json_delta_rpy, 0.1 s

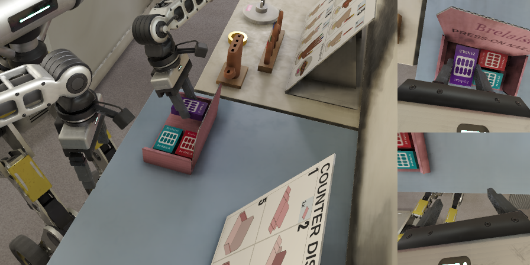R 374 -120 125, 5 4 -100, 52 -85 -1, 100. L 385 158 62, 39 12 -91, 30 -95 0, 45. Base. Camera 818 -431 753, -38 57 -73, 81 58 3

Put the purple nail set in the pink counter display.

{"left": {"position": {"x": 1.0, "y": 0.9, "z": -2.0}, "grip": 0.37}}
